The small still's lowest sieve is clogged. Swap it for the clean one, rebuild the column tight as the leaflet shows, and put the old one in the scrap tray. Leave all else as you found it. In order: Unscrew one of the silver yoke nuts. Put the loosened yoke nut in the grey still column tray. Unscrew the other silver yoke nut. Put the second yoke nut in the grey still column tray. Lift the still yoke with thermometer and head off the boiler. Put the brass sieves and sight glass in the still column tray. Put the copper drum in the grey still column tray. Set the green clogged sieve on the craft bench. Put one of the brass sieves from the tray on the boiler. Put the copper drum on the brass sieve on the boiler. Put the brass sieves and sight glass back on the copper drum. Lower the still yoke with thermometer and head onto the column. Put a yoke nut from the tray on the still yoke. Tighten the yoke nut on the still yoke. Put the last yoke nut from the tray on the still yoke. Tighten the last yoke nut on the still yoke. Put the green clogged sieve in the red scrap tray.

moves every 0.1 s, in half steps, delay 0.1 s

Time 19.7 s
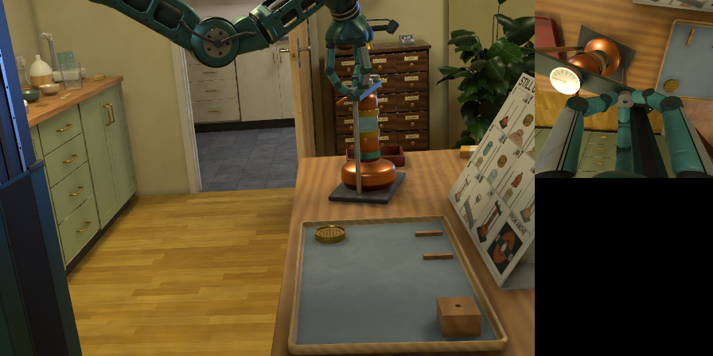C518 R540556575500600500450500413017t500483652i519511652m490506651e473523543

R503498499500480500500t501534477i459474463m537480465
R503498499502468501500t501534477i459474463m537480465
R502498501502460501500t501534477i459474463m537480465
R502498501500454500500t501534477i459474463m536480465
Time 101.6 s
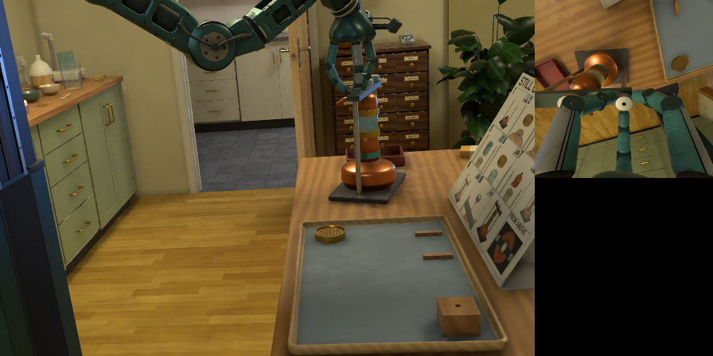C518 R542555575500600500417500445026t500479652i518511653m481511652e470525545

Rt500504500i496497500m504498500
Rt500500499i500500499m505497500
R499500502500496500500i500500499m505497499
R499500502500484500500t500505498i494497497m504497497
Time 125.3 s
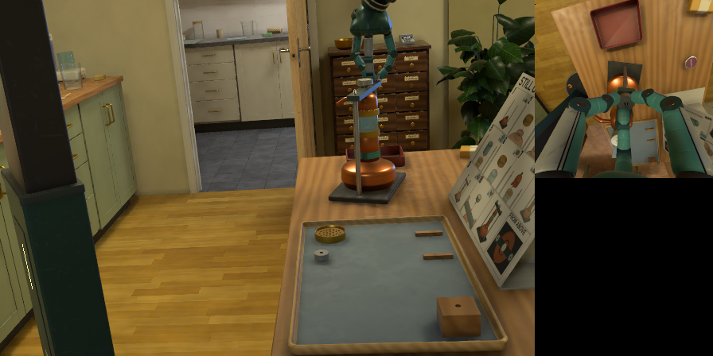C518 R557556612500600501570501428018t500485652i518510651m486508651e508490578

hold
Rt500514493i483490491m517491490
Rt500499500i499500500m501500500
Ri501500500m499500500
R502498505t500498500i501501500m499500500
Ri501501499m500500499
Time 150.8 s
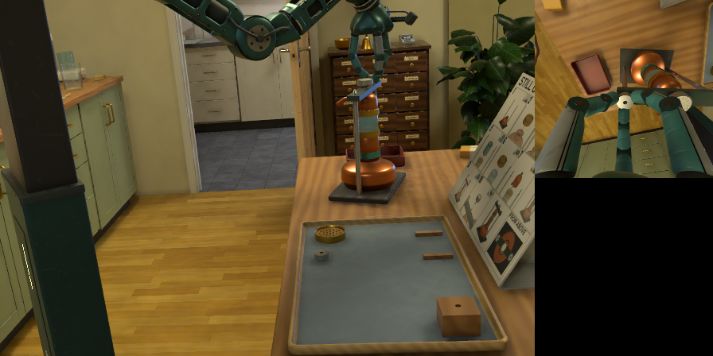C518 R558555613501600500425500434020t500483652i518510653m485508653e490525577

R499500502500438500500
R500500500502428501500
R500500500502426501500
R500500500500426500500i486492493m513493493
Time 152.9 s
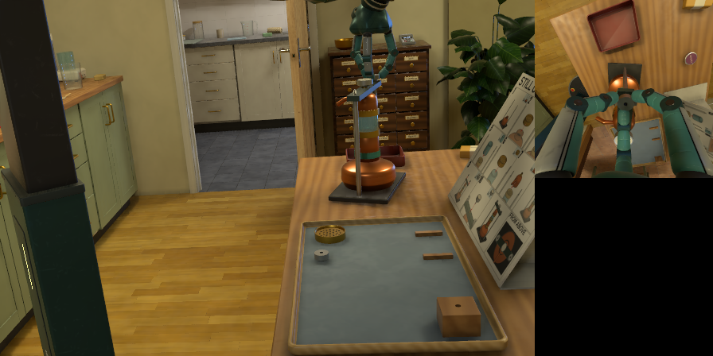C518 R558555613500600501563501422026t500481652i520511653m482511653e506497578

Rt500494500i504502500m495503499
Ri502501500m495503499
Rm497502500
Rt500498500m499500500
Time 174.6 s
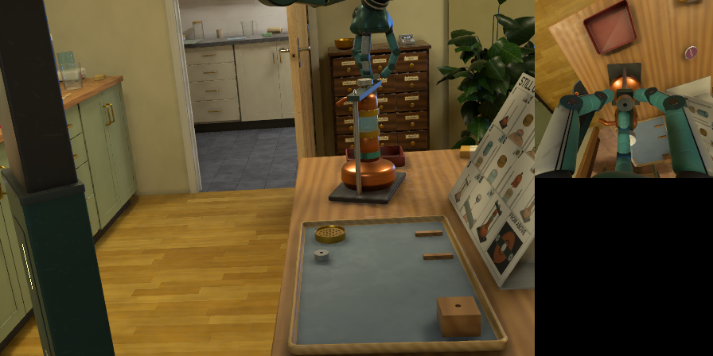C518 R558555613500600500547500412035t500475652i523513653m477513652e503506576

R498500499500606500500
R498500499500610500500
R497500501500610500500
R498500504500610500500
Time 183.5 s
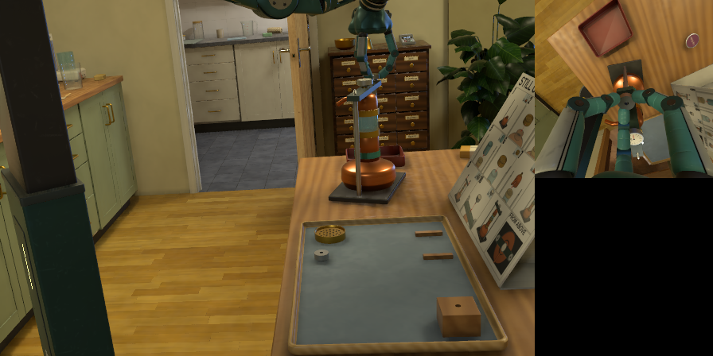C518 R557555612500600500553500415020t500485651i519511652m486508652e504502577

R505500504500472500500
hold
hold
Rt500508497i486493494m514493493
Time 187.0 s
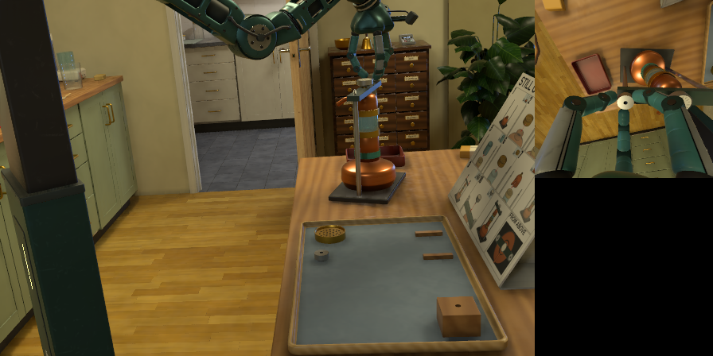C518 R558555613500600500421500439025t500481652i521512652m483510652e490525578

Rt500504500m504498500
Rt500501500m501500500
R500500500500488500500t500503498i495497498m505497497
R501500498500472500500t500506496i490494496m509495494
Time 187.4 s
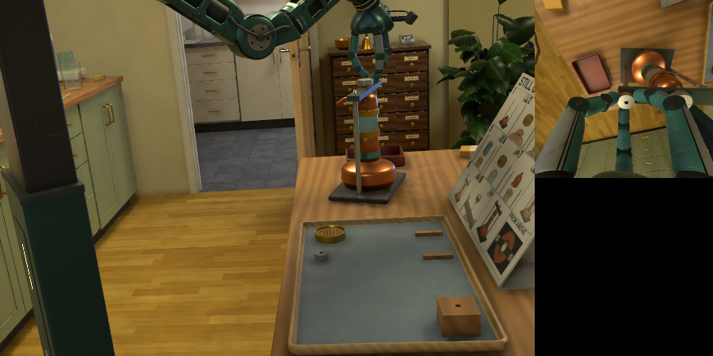C518 R558555613500600500425500434022t500483652i521512652m485508652e490525578

R501500498500454500500t500507497m510494495
R501498498500438500500t500508497i490494496m511494495
R501498498501428498500t500508497i488493495m512493494
R501498498501426498500t500510495i487492494m514492492
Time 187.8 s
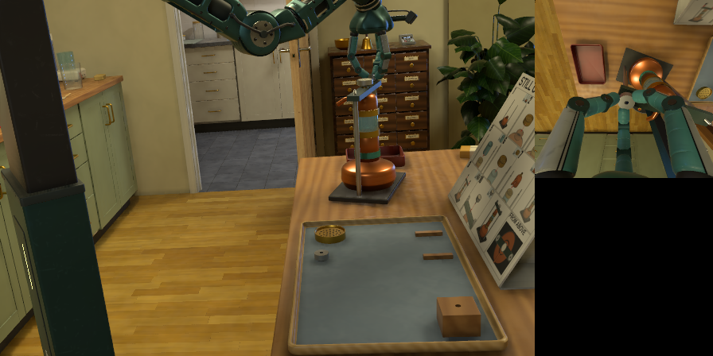C518 R558555613500600500454500411020t500484652i520512652m486508652e493523576

R503498499500426500500t500510495i485491493m515491491
R503498499500426500500
R503498499502426501500
R504498500502426501500
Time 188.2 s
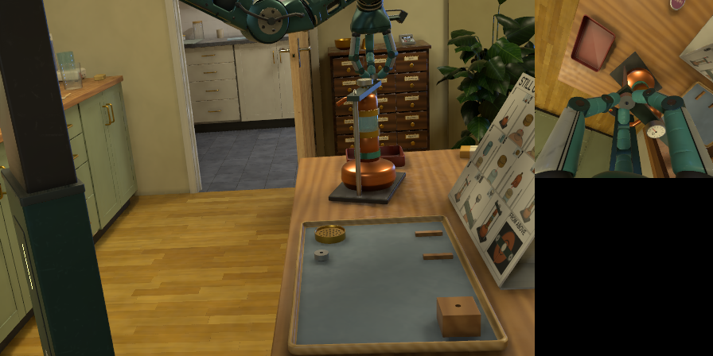C518 R557555613500600500505500400020t500485651i520511652m486508652e498515575

R504498502500426500500
R504498502500428500500
R505498502500438500500
R505498504502452501500
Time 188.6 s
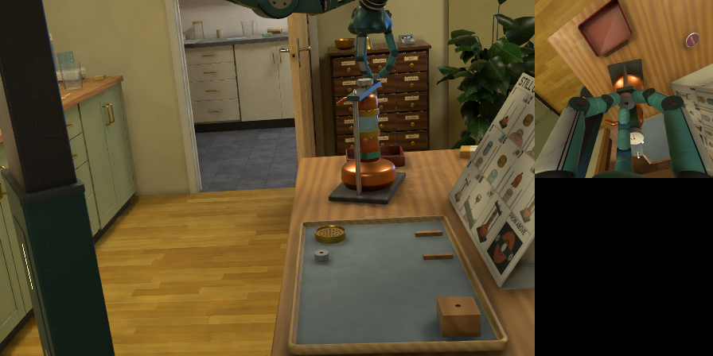C518 R557555612500600500552500415019t500485651i519511652m486508652e505502577

R505498504501472498500
R505498504501488498500
hold
hold
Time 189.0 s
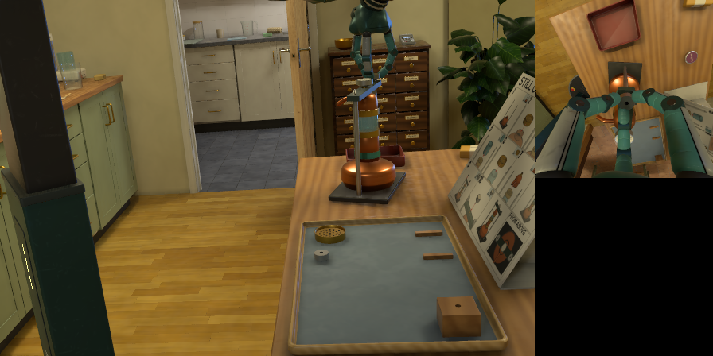C518 R557555612500600500563500422020t500485651i519511652m486508652e506497578

Rt500508496i487493494m513492492
Rt500503498i495497498m506496497
Rt500499500i501500500m499500500
Rt500499500
Rt500498500i502501500m499500500
R503500503t500498500i502501500m500500499
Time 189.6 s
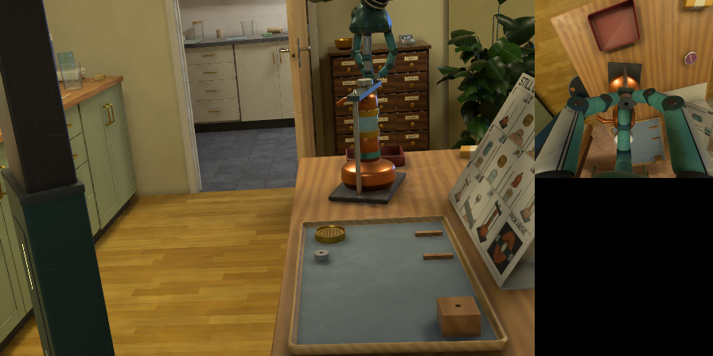C518 R558555613500600500563500422024t500483651i520512652m482510653e506496578

Rt500495500i504503500m498501499
Rt500494500m496502499
Rt500494501i501501501m496503500
Rt500496501i499499501m496502500
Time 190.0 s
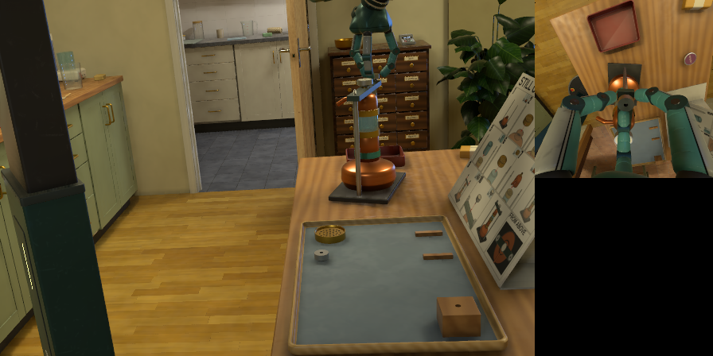C518 R558555613500600500563500422034t500477652i524514652m479512652e506496578

R500500500500502500500m499501500
R500500500500518500500
R500500500500540500500t500499500
R499502497500570500500
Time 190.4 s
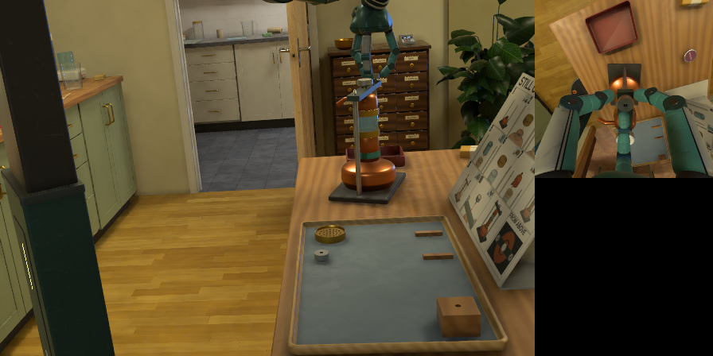C518 R558555613500600500552500415035t500475652i522513653m477513652e505502577

R499502497500594500500
R498502499500606500500
R499500502500610500500
R499500502500610500500
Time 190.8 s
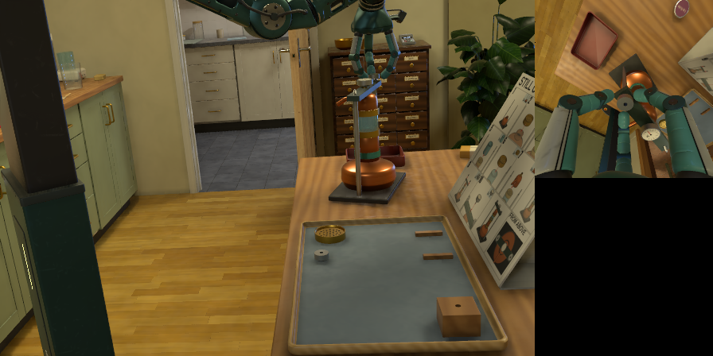C518 R558555612500600500473500404035t500474652i522513653m477513652e496519575

R499500502500608500500
R499500502500592500500
R501500503501570498500
R499500502501540498500
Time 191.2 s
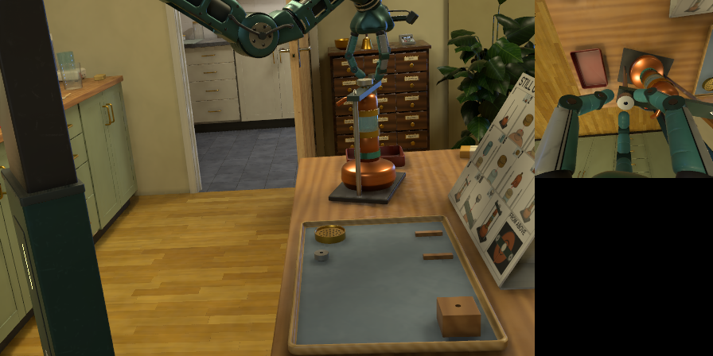C518 R558555613500600500426500433035t500474652i522513653m477513652e490525577

R499500502500516500500
hold
hold
Rt500501500i498499500m501499500
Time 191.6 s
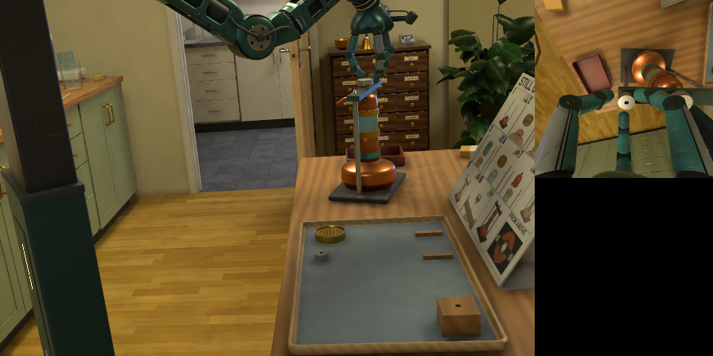C518 R558555613500600500421501439034t500475652i522512653m478513652e490525578

Rt500505500i495497500m504498500
hold
Rt500505500i499500499m504498500
Rt500505500i500500499m504498500
Rt500504500m504498500
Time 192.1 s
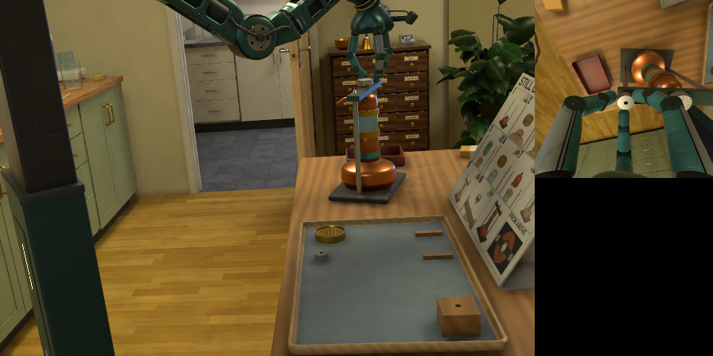C518 R558555613500600500421500438026t500481652i521512653m482511652e490525578

Rt500505500m504498500
Rt500505500m504498500
Rt500499500m504498500
R498500499500488500500t500502499i497498499m502499499
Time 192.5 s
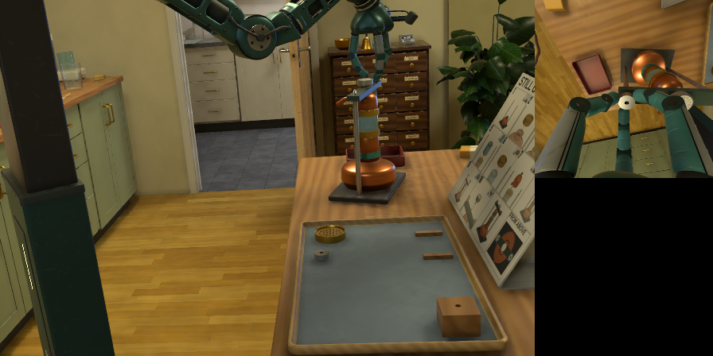C518 R558555613500600500421501438023t500484653i521512653m485509653e490525578

R499500497500474500500t500507496i490494496m508495495
R499500497500454500500t500512494i485491493m512493492
R499500497500438500500t500513494i485491492m514492492
R499498497500428500500t500513494i484490492m515491492
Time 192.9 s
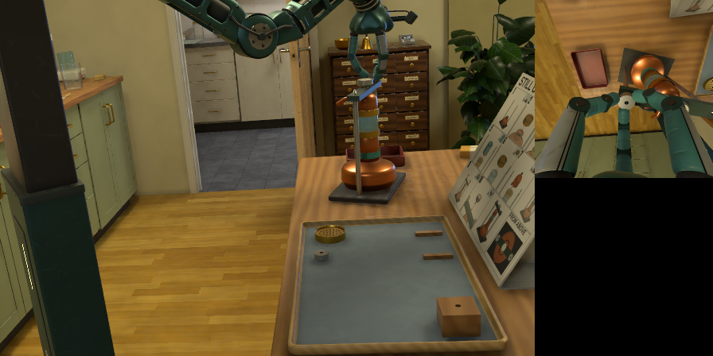C518 R558555613500600500449500414019t500485652i520512652m486508652e492524576

R501498498500426500500
R501498498500426500500
R503498499500426500500
R503498499502426501500
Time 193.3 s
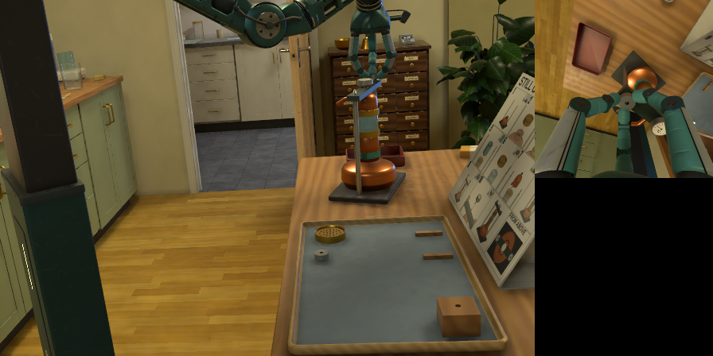C518 R557555613500600500493500400019t500486652i520512652m486508652e497517575

R503498499502426501500
R504498500500428500500
R504498500500428500500
R505498502500438500500
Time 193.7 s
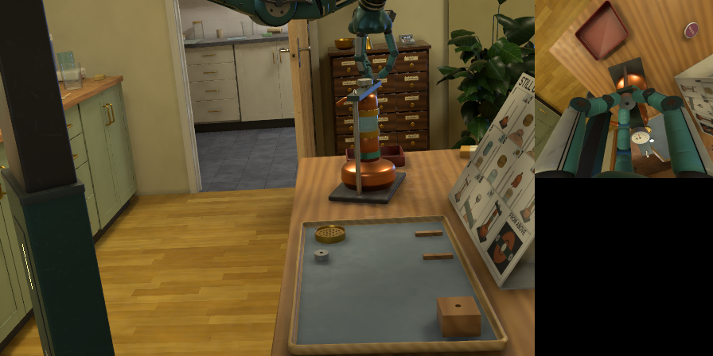C518 R557555612500600500543500410019t500486652i520511652m486508652e503506576

R505498502500452500500
R505498502501472498500
hold
hold
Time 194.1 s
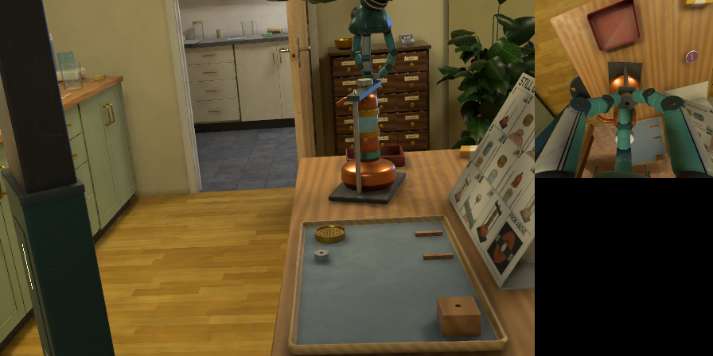C518 R557555612500600500563500422019t500486652i520511652m486508652e506497578

Rt500510495i486492493m514492492
R505498502500500500500t500504498i494496497m506497497
Rt500499500i501500500m499500500
Rt500499500
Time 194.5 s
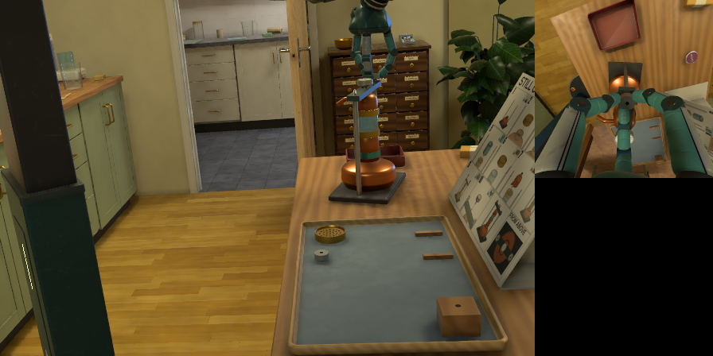C518 R557555612499600500563501422021t500485652i520512652m485509653e506497578

R505498504t500499500i502501500m499501500
Rt500498500i502501500m499500500
Rt500495500i504502500m497502499
Rt500492500i504502500m495503499
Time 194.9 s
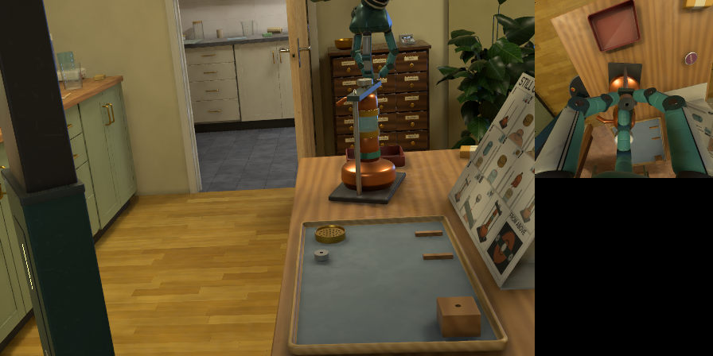C518 R558554613500600500563500422029t500481652i523513652m480511653e506496578

Rt500493500i502501500m495503499
Ri499500500
R500500500500502500500i498499500m499500500
R500500500500518500500
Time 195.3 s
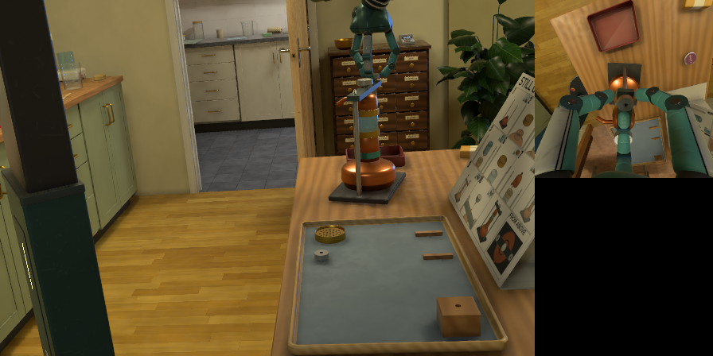C518 R558554613500600500562500422036t500475652i523514652m477514652e506496578

R500500500500540500500
R501502498500570500500
R501502498500594500500
R498502499500606500500
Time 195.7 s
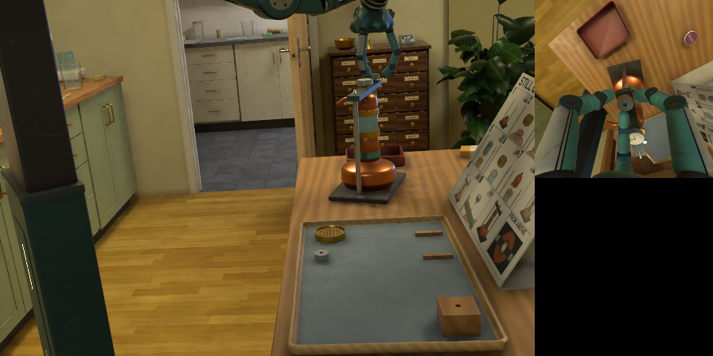C518 R558555612500600500521500402035t500475652i523513652m477513652e501511575

R497500501500610500500
R498498504500610500500
R498498504500608500500
R499500502500592500500
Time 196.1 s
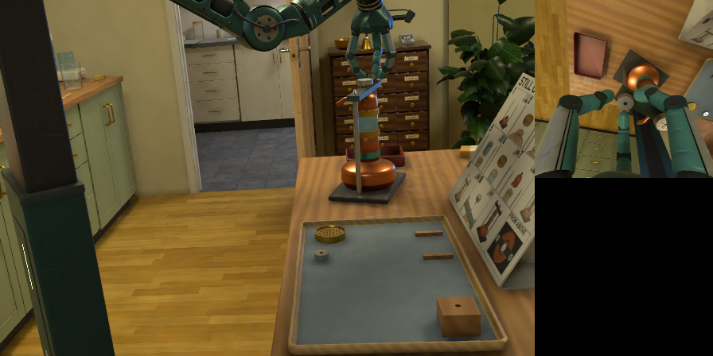C518 R558554613500600500446500416035t500475652i523513652m477513652e492523576

R501502503501570498500
R501500503498540499500
R500500500498516499500
hold
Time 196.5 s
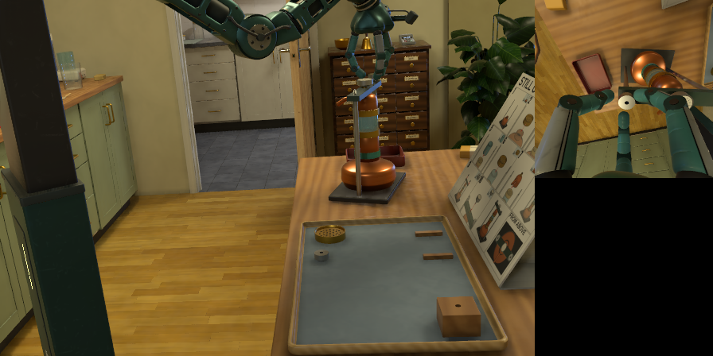C518 R558554613500600500421500439035t500475652i523513652m477513652e490525578

hold
Rt500501500i499499500m501500500
Rt500504500i496498500m504498500
hold
Rt500504500i496498500m504498500
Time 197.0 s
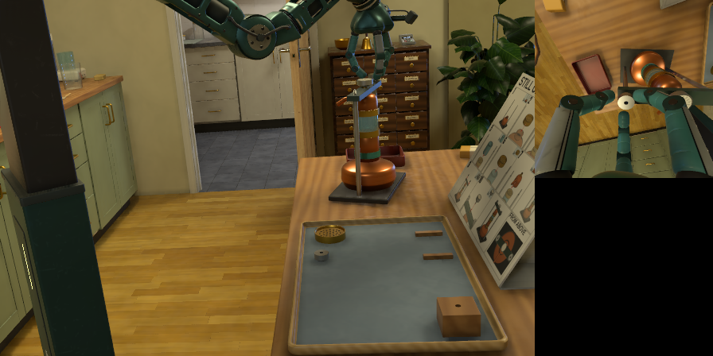C518 R558555613501600500421500439030t500478652i520512652m480512652e490525578

Rt500504500i501500500m504498500
Rt500504500m504498500
R499500502t500504500m504498500
Rt500504500m504498500
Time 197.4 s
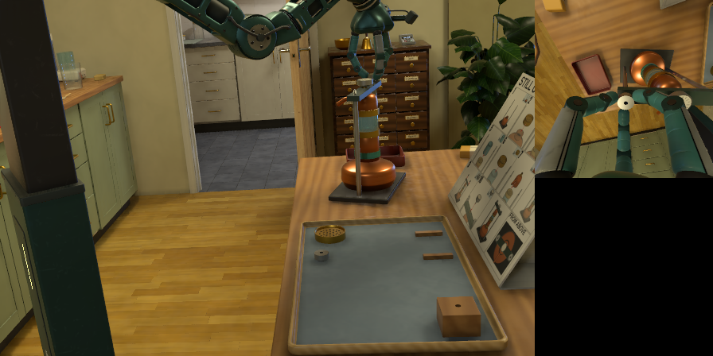C518 R558555613500600500421500439024t500482652i521512653m483510652e490525578

Rt500499500m504498500
R500500500500488500500t500501500i496498499m502499499
R501500498500472500500t500505497i491495496m507496496
R501500498500454500500t500510496i487492494m511493493
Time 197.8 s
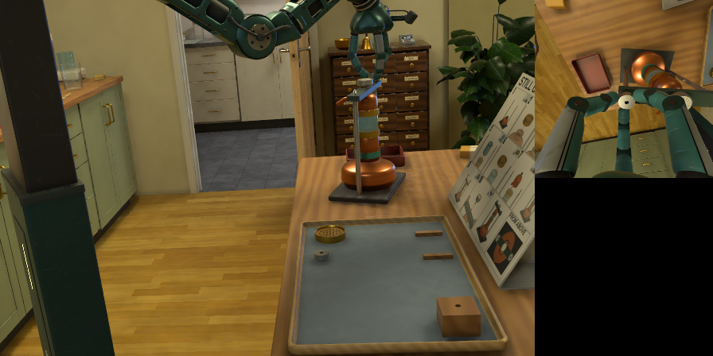C518 R558555613500600500427500432022t500483652i520512652m485509652e490525578

R501500498500438500500t500509496
R501498498500430500500t500509496i487493494m512493493
R501498498502426501500t500510495i486492493m514492492
R501498498502426501500t500511495i484491492m515491491
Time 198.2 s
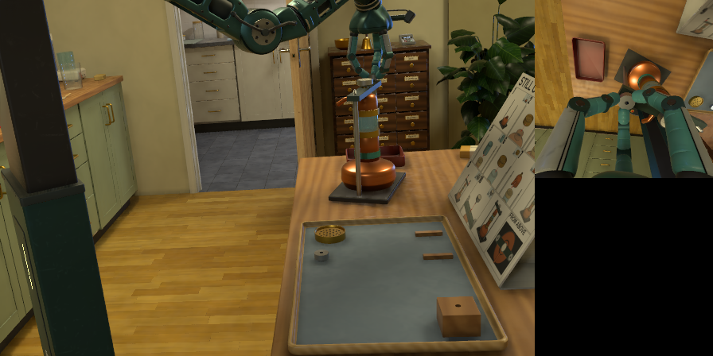C518 R558555613500600500473500404020t500485651i520511652m486508652e494521575

R503498499502426501500
R503498499500426500500
R503498499500426500500t500510495
R504498502500426500500
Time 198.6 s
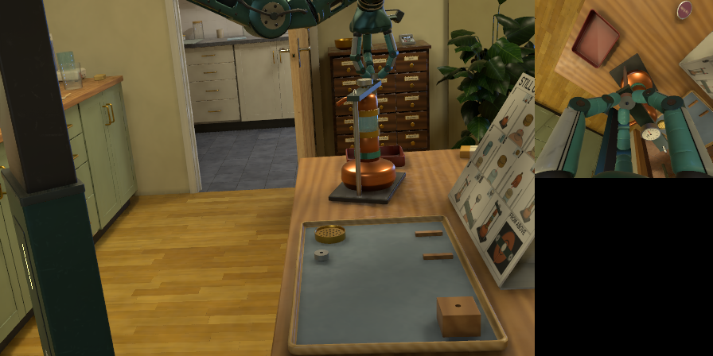C518 R557555613500600500519500402019t500485651i520511652m486508652e500512575

R504498502500428500500
R504498502500438500500
R505498502500452500500
R505498504500472500500
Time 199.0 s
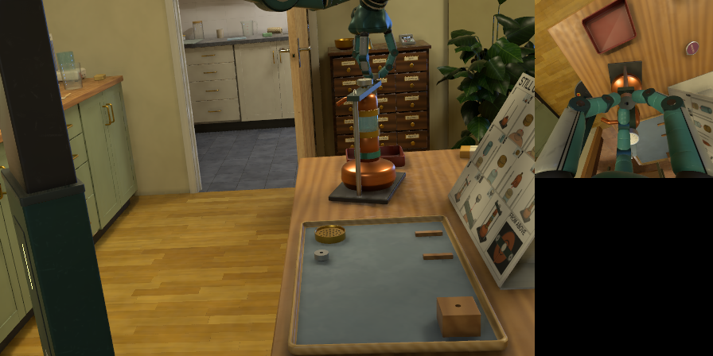C518 R557555612500600500559500419019t500485651i519511652m485508652e506499577

hold
Ri484492492
R505498504501500498500i484492492
Ri484493492
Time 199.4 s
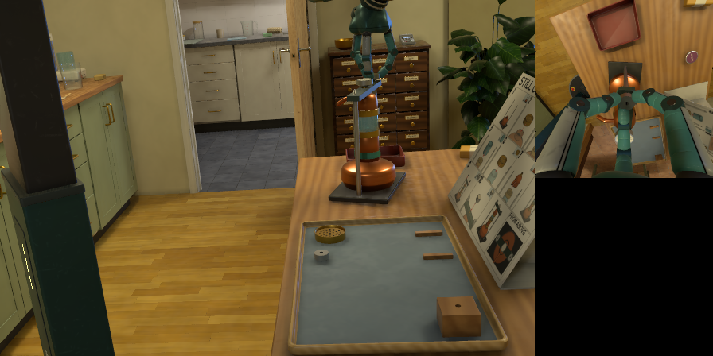C518 R557555612500600500563500422019t500485651i519511652m485508652e506497578

Ri484493492
Rt500508496i486494494m513493493
R505500502t500503499i494497498m506497498
R507500499t500499500i501500500m499500500
Rt500499500
R506502501500502500500t500499500i502501500m499501500
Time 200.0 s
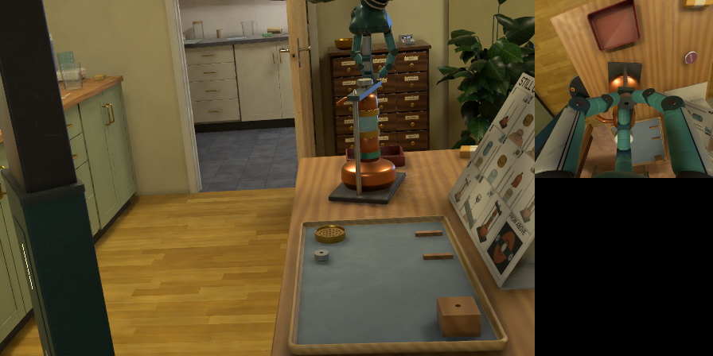C518 R557555612500600501563500422023t500483652i520512652m484509652e506497577

R504502500500518500500t500499499i502501500m499501499
R503502499500542500500t500496499i504503500m497502499
R501502498500570500500t500492499m496503499
R500500500500594500500t500492500i502501500m495503500
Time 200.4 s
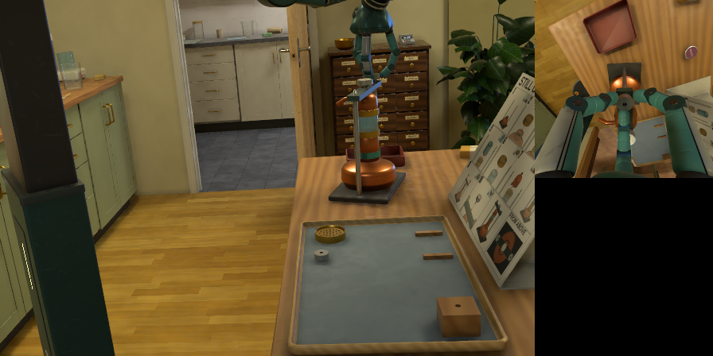C518 R558555612500600500539500408031t500478651i523513652m480511652e503506576

R498502499500606500500t500495501i499500501m497502501
R497502501500610500500t500499501
R497500501500612500500
R497500501500608500500
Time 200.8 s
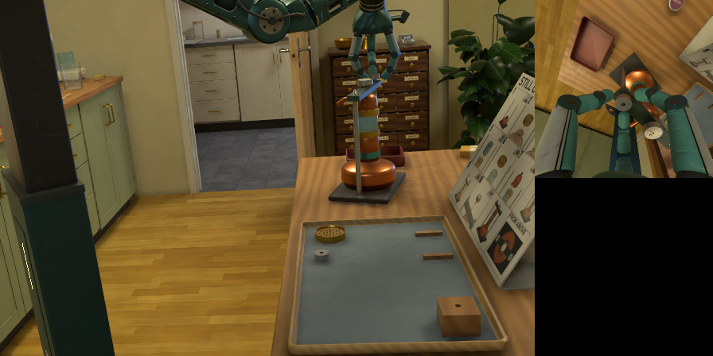C518 R558555612500600500472500404037t500474652i523513653m477513653e494522575

R499500502500592500500
R501500503500570500500
R501500503500540500500
hold
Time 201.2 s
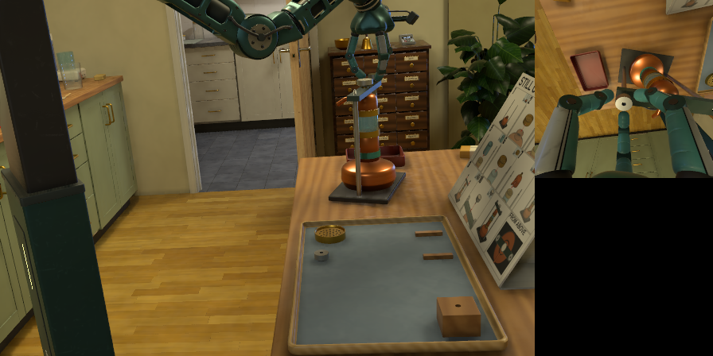C518 R558555612500600501423501436036t500474652i523513653m477513653e490525577

R498500499
R498500499498500499500
hold
hold
